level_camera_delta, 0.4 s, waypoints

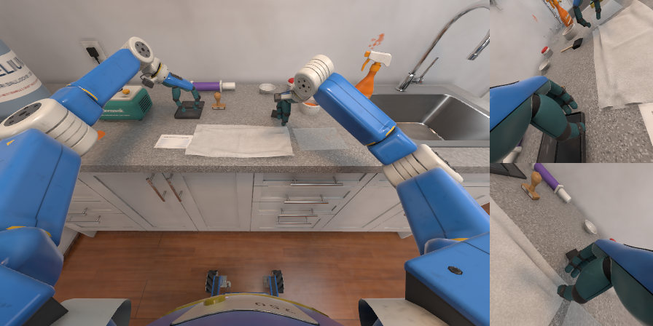R 142 359 534, 0 100 1, -12 -1 99, 27, tips 15 26 124, 21 68 126, 4 68 126. L -225 350 602, 0 100 0, -88 0 -48, 30, tips 15 -25 124, 21 -69 125, 4 -70 125. Base. Head 0 49. Camera 1324, 0 75 66, 100 0 0

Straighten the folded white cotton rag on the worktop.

R494500495500508500501t500500500i500500500m500500499 L500500500500500500501t500500500i500500500m500500500
